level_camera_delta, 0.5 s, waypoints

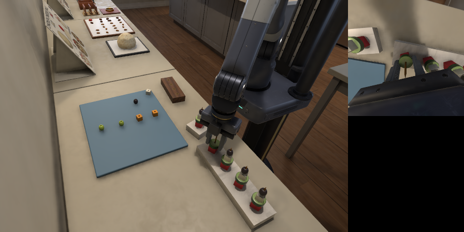R 157 523 464, 0 100 0, 81 0 -59, 35. Base. Camera 590, 3 66 75, 100 -5 0

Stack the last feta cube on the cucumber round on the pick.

R500499500500500500514
